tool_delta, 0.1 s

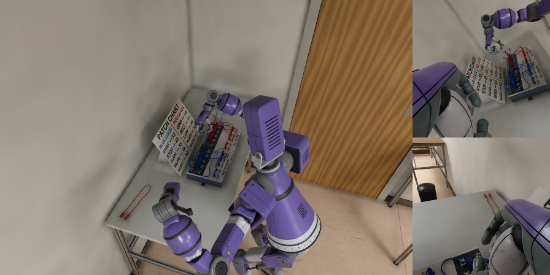R -12 1194 1235, 23 88 -41, -87 0 -49, 10, tips 17 29 107, 18 65 107, 6 43 75, -10 41 66. L -128 1047 707, 0 96 27, 0 27 -96, 11, tips 17 -29 107, 18 -65 108, 7 -44 74, -10 -40 66. Base. Camera 1466, 0 70 71, 100 1 0

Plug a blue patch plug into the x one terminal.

R501499500500500500501t500500500i500500500m499500500r500500500 L502500499500500500501t500500500i501500500m500500500r500500500 B526511502
